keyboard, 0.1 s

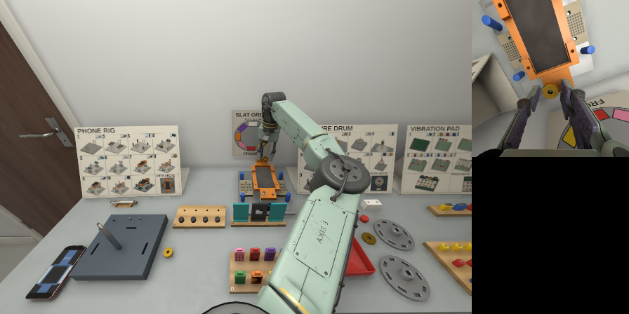R 138 433 604, 0 100 0, -93 0 36, 37. Base. Head 0 36. Camera 558, 0 59 81, 100 0 0

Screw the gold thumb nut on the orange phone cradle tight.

> q6
